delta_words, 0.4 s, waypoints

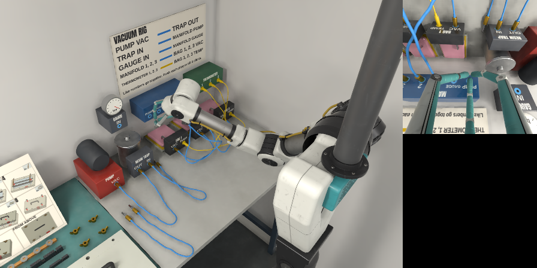R -187 899 1167, -47 76 45, -87 -32 -37, 6, tips 0 -9 200, 8 5 200, -8 5 200. Base. Camera 1101, 0 64 77, 100 0 0

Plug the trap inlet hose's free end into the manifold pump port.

R right 6 down 12 near 19 tipaway 0 open 6t500496500i503502500m497502500 B500500500
